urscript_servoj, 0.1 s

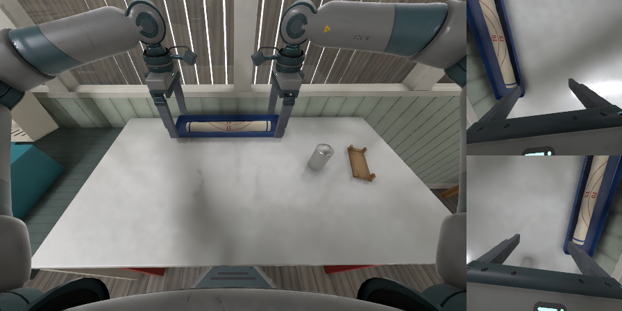R joints 111 33 -97 104 -72 90 -21, 575 -142 1017, 0 0 -100, 100 1 0, 128. L joints 103 39 -85 106 103 -99 -21, 571 186 1019, 1 0 -100, -100 -1 -1, 128. Torso joints 619. Base. Head 0 49. Camera 133 0 1341, 66 0 -75, 0 -100 0
servoj([1.9353, 0.5788, -1.6904, 1.8131, -1.2640, 1.5786, -0.3630]) # right
rq_move(0) # right
servoj([1.7967, 0.6770, -1.4845, 1.8512, 1.7952, -1.7340, -0.3640]) # left
rq_move(1) # left
set_torso([0.619])
set_base([0.000, 0.000, 0.0000])
set_head([0.0002, 0.8509])

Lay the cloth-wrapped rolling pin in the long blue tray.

servoj([1.9353, 0.5815, -1.6896, 1.8156, -1.2591, 1.5814, -0.3623]) # right
servoj([1.7970, 0.6818, -1.4834, 1.8555, 1.8037, -1.7383, -0.3607]) # left
rq_move(0) # left
set_base([0.000, 0.000, 0.0001])
